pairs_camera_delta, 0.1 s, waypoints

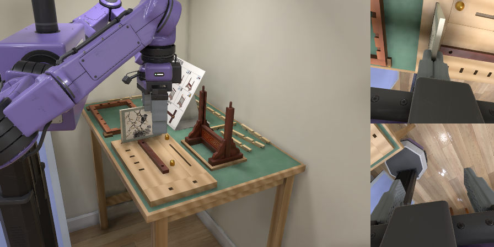R -57 -14 699, -3 90 43, 13 43 -90, 94. L -154 -65 1341, -2 91 42, 46 38 -80, 5. Base. Camera 653, 3 -90 -43

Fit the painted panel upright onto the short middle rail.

R: position x=+0 y=-1 z=+0 | L: position x=+29 y=-50 z=-35 rotation rx=+0.0 ry=+0.0 rz=+0.1 grip=-5 | base forward=+0 left=+0 turn_left=+0.0
